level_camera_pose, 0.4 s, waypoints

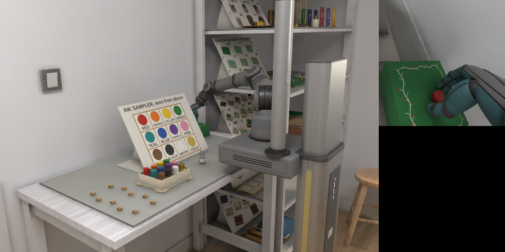R -1 471 1890, 0 100 0, -99 0 17, 32, tips 13 17 104, 18 62 105, 3 61 105. Base. Camera 559, -1 25 97, 100 2 0
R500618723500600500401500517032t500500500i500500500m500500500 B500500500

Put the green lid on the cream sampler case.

R500618723500600500401500517017t500508500i499491500m501491500
